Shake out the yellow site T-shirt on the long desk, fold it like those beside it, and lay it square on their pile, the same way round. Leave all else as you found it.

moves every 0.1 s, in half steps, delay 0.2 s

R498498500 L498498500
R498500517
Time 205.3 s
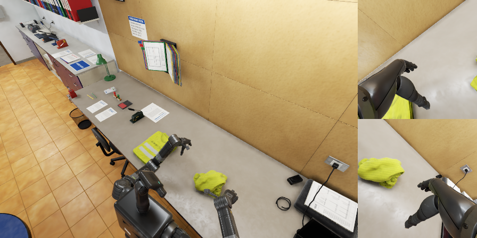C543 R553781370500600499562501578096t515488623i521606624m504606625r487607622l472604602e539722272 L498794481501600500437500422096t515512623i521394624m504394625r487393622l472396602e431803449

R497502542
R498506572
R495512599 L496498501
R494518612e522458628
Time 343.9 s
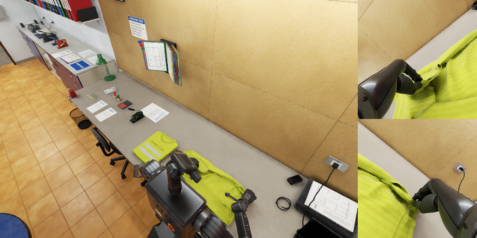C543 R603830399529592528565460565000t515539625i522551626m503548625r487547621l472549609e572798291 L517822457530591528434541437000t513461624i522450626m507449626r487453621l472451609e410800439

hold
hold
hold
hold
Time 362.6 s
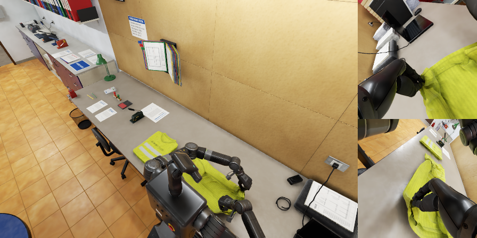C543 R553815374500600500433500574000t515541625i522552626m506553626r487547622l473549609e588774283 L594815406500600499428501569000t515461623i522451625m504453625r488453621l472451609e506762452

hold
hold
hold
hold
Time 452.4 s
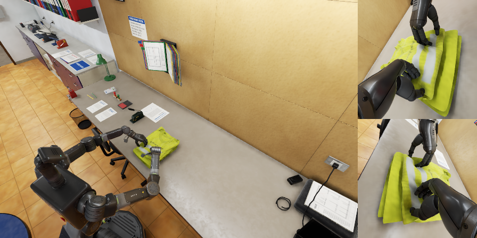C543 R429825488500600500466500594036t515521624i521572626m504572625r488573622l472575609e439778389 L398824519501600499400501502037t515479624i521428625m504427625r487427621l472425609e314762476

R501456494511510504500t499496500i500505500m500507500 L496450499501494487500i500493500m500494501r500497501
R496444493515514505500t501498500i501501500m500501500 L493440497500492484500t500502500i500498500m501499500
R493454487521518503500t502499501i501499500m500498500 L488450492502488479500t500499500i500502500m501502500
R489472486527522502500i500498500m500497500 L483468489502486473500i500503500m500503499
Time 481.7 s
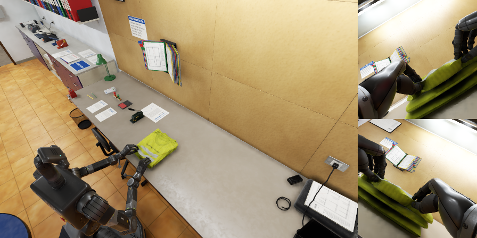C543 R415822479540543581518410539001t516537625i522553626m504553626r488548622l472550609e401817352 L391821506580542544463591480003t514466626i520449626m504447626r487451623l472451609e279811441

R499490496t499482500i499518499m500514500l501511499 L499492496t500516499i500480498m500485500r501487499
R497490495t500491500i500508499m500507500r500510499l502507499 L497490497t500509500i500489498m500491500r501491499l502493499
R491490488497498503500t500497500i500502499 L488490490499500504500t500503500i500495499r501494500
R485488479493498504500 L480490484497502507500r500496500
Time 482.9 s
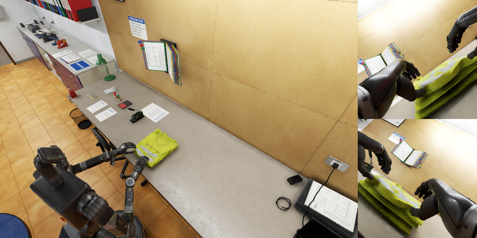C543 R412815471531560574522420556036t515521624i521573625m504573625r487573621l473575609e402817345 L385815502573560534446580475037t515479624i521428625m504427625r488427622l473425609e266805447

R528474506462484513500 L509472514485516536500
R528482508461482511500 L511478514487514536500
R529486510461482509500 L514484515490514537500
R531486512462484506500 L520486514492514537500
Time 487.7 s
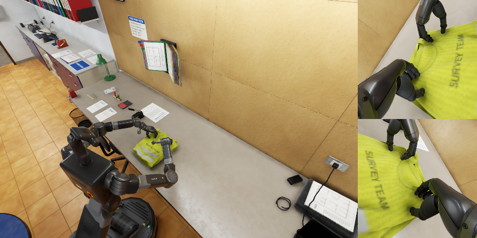C543 R455824511500600499501501600036t515521624i521573625m504573625r487573621l473575609e467782410 L420823542500600499401500490037t515479624i521428625m504427625r488427622l473425609e325760513

hold
hold
hold
R502502500 L500498500
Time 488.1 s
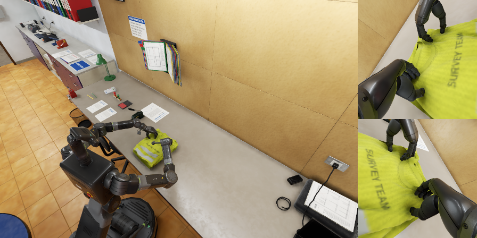C543 R455825511500600500501500600036t515521624i521572625m504572625r487573621l473575609e467782410 L420824542500600499401500490036t515479624i521428625m504427625r488427622l473425609e325761513

R504502501 L503498503
R507502505 L506500507
R510502506t499500500i500501500 L508500508
R512500508 L510500508
R512500508i500502501m500502501 L510498510
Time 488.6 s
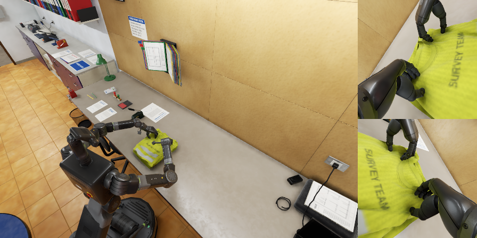C543 R456825512500600500501500600036t516521624i521572625m504572625r487573621l473575609e467782410 L420824543500600499401500490037t515479624i521428625m504427625r488427622l473425609e326761512

R512500508 L511500512
R510502508 L511500512
R512500508 L511502512
R512500508i500502500 L510502510
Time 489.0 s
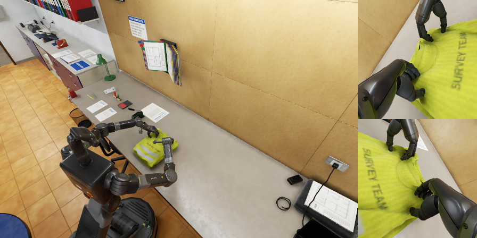C543 R458825513500600500501500600037t515521624i521572626m504572626r487573621l473575609e467781412 L422824545500600499401500490037t516480624i521428625m504427625r488427622l473425609e330761511

R511500506 L508502508t499498500
R509502504t499501500m500501500 L506500507
L503500505t498497500
Lt497496500
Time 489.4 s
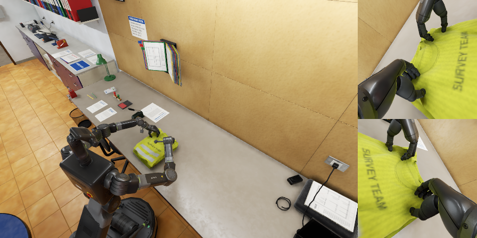C543 R460825515500600500501500600037t515521624i521573626m504573626r487573621l473575609e466781413 L424824547500600499401500490039t516481625i521428625m504428625r488427622l473425609e334762510

Lt497495500
hold
Rt499502500
Lt497495499
Lm500500501
Rt499501500i500501500 Lt497495499
hold
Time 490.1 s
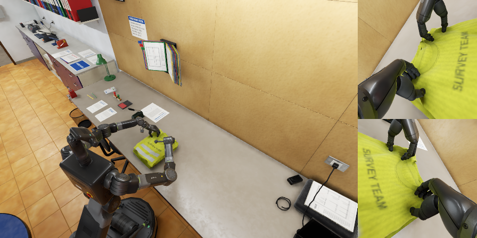C543 R460825515500600500501500600036t515522625i521573626m504573625r487573621l473575609e466781413 L425824548500600499401500489037t515479625i521428625m504428625r488427622l473425609e335762510

Lm501499500
Lt498496499
hold
R502502500 L502502502m500499500
R505502503 L505502503t498497499
R508502507t500500499 L508500508m499499500
R510502508 L511500512
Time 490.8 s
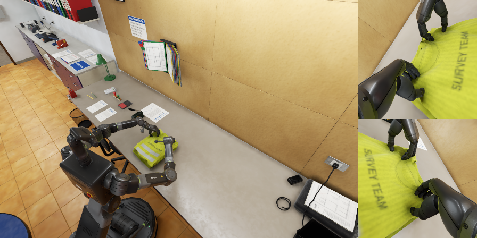C543 R460825515500600500501500600036t514522625i521572625m504572625r487573621l473575609e466781413 L425824548500600499401500489036t514478624i521428625m505427625r488427622l473425609e335762510

R512502508 L514502515
R512504508 L513502513t499498500
R512504508t500501500 L511502512t499498500
R510502506 L506504511t499498500
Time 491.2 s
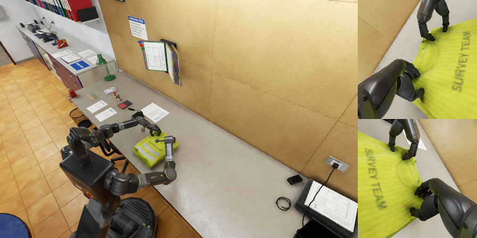C543 R462825517500600500501500600036t515521624i521572625m504572625r487573621l473575609e466780415 L427825550500600499401500489036t514478624i521428625m504427625r488427622l473425609e340762508

R507502505m500502500 L504504507
Ri500503500
Rt500501500
Rt500501501
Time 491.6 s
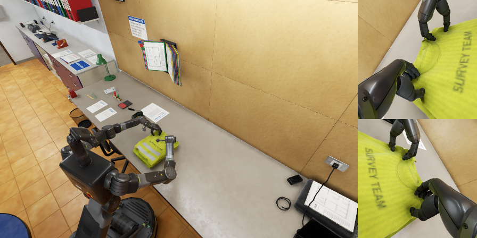C543 R463825518500600500501500600037t515521624i521572625m504573625r487573621l473575609e465780416 L429825552500600499401500489037t515479624i521428625m504427625r488427622l473425609e345761505

R502502500t500503500i500499500m500500501r500495500l500495500
R502500500t500505499i500498500m500499500 L498502500t498501499i500496500m500495500r500496500l500496500
R502494500t499502499i499500500m500501500r500499500l500499500 L498496500t498503500i500494500m500493500r500495500l500495500
R502484498t499497500i500504500m500504500r500506500l500506500 L498488500502500498500t498504500i500495500m500492500
R499474496502502500500t499493501i500506501m500505501r500509500l500509500 L496476501
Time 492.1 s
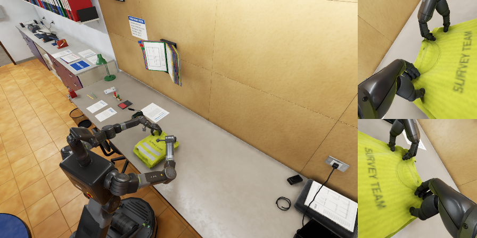C543 R463825518500600500501500600035t516521624i521571625m504573625r487569621l473571609e465780416 L429824552500600499401500490038t515480624i521427625m504427625r488426622l473424609e346761505

R495464495504500499500i500506501r500507500 L493464497501500496500t498503500r500499500
R490458492502496500500i500503500m500502500 L490456492499502496500t499502500m500501500e471480519
R483452487502494500500 L486454483499504496500t501501500m500503500e462478523
R465450473502490500500 L469452470500506498500
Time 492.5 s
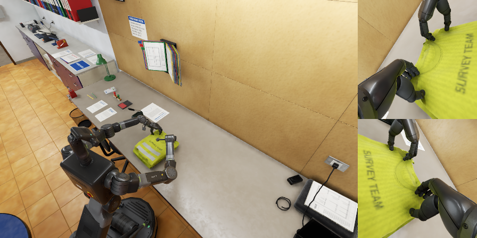C543 R463821518500600501501499600045t515517625i521577626m504577626r487577621l473579609e467779415 L429821552501600500401501489048t514484624i521422625m504419625r488422622l473420609e342760507

R443454455502486500500 L451456455500508498500
R426464445502484500500 L440462442500510498500
R419476438500482500500e516502462 L435476430500512498500
R418488434498480500500 L434488424500514500500
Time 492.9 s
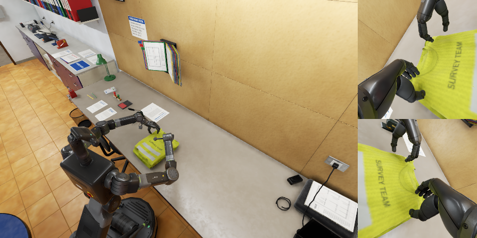C543 R457812513501600502495498600047t515516625i521578625m504578625r487578621l473580609e469777412 L424812547503600500400503493047t514484624i521422625m504422625r488422622l473420609e329756513

R415494433496476501500 L434496422498516502500e422494507
R411498432496474501500 L431500419499518504500e427492504
R412498434496474501500 L431498419499518504500e431492501
R422500444496478501500 L437498428499516504500e442496498
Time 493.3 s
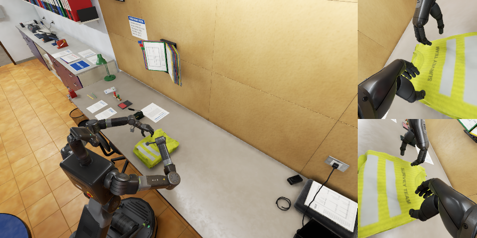C543 R441809501501600502481498598047t515516625i521578625m504578625r487578621l473580609e472778404 L411809533503600500400503502047t514484624i521422625m504422625r488422622l473420609e311754516

R439500456496484501500 L451496443499512504500e458494497
R468502474496490501500 L472498467498508502500
R490500490498496500500
hold
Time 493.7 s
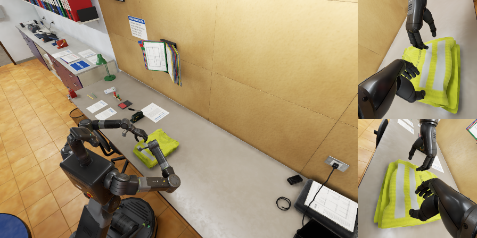C543 R426809489501600500467500594047t515516625i521578625m504578625r487578621l473580609e472780401 L399809519501600500401501512047t514484624i521422625m504422625r488422622l473420609e298753516

R500498500
hold
hold
hold
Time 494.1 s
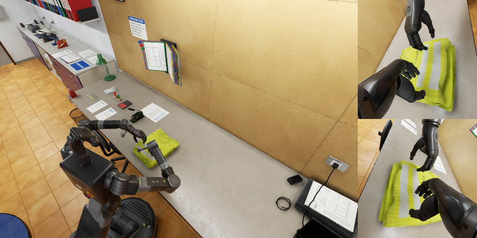C543 R425810488500600499465501594047t515516625i521578625m504578625r487578621l473580609e472780401 L398809518501600499401501514047t514484624i521422625m504422625r488422622l473420609e297753516

R498498498 L498496498
R498498498
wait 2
R495512497 L497510497
R493528497 L495524495
R489544496 L492540493
R487550497 L493546495
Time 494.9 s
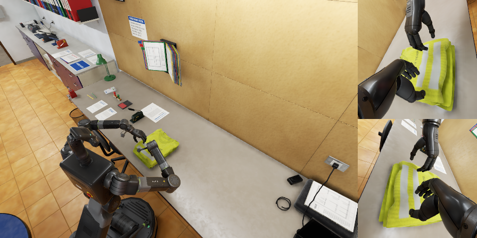C543 R424810488500600499465501594047t515516625i521578625m504578625r487578621l473580609e472780401 L398809518501600499401501514047t514484624i521422625m504422625r488422622l473420609e297753516

R489544498 L493544495
R491536498 L493538495
R495530495 L493532495
R496526493 L495526495
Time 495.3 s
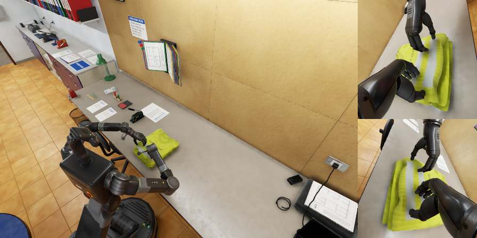C543 R423818488500600499465501594047t515516625i521578625m504578625r487578621l473580609e470784399 L397817517501600499401501514047t514484624i521422625m504422625r488422622l473420609e297757515

R499518494 L495518495
R497512495 L495510495t501500500
L495504495
hold
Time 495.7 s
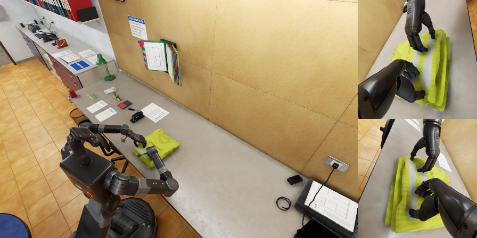C543 R422825487500600499465501594046t515516625i521578625m504578625r487578621l473580609e469786398 L395823516501600499401501514047t514484624i521422625m504422625r488422622l473420609e296760514

R499502496
Rt501498499
Li500500501
Rt502498500
Li500501501
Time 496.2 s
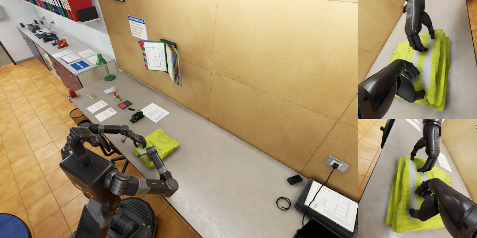C543 R422825487500600499465501594046t514517624i521578625m504578625r487578621l473580609e469786398 L395824516501600500401501514047t514484624i521422625m504422625r488422622l473420609e296760514

Rt502498501
Lt502501501m500500501
R499490496 L499492496
R500478498 L499478496i501500499
R500468498t502498500 L497468497
R498462500t501499500 L498464498i500500499
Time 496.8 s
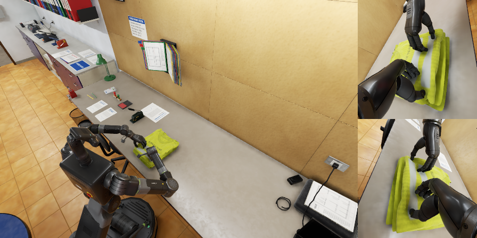C543 R422825487500600499465501594046t515516624i521578625m504578625r487578621l473580609e469786398 L395824516501600499401501514047t515484625i521422626m504422626r488422622l473420609e296760514

R498462500t499501500 L498466498t499500500
R498464500 L500466498t499500499m500500499
R500476498 L500476498e501484504
hold
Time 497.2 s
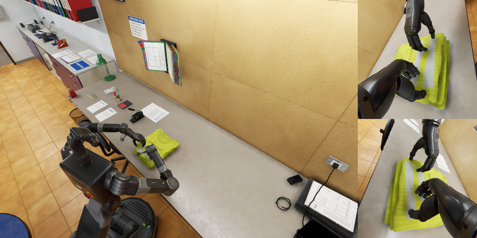C543 R422818487500600499465501594048t516515624i521578625m504578625r487578621l473580609e470784399 L395818516501600499401501514047t516485625i521423625m504422626r488422622l473420609e295757514

hold
hold
hold
hold
hold
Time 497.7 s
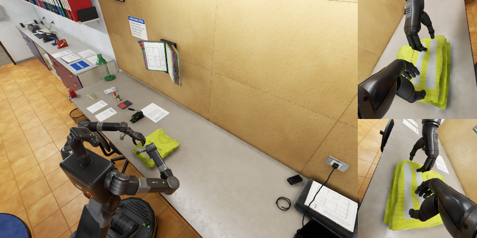C543 R422816487500600499465501594047t515516624i521578625m504578625r487578621l473580609e470783400 L395815516501600499401501514047t515485624i521423625m504422625r488422622l473420609e295755515

hold
R508486490504506499500t500495500i500505500m500505500r500506500l500505500 L496484501500496498500t500505500i500494500m500495500r500494500l500495500
R518470478506512501500t500489500i500511500m500511500r500511500l500508500 L490470502501492494500t500511500i500488500m500489500r500489500l500491500
R526454461509518502500t500484500i500516500m500515500r500516500l500511498 L484454503500486490500t500516500i500484500m500484500r500484500l500488498
R530444450511522504500t500482500i500517500m500517500r500515500l500512497 L478446503499482488500t500518500i500483500m500482500r500483500l500488496
R534440449513526503500t500482499i500517499m500518500r500514500l500513495 L477438507499480488500t500517499i500487500m500482500r500483500l500489495
R533442454513526501500t500487498i500512499m500513500r500513500l500511495 L479440507499480488500t500512499i500491500l500491496
